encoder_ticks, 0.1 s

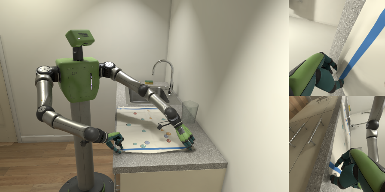R joints 65 11 -67 49 114 -71 -128, 632 57 16, 35 52 -78, -75 65 9, 15, tips 15 26 124, 15 67 126, 6 44 74, -10 40 66, -22 39 59. L joints 68 30 -62 40 41 -43 -20, 798 428 16, 19 56 -81, -92 40 6, 15, tips 15 -25 124, 16 -67 126, 7 -43 74, -10 -40 66, -22 -39 60. Camera 1493 -336 701, -79 50 -36, 52 86 4
2793,2172,1290,2611,3347,1245,595,15,15,26,124,15,67,126,6,44,74,-10,40,66,-22,39,59,2821,2393,1344,2500,2519,1558,1821,15,15,-25,124,16,-67,126,7,-43,74,-10,-40,66,-22,-39,60

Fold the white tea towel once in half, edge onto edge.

2794,2170,1292,2603,3348,1241,590,8,15,29,124,15,60,125,6,43,74,-10,40,66,-21,39,59,2823,2387,1345,2491,2520,1560,1818,8,15,-29,124,16,-61,126,6,-43,74,-10,-40,66,-21,-39,59
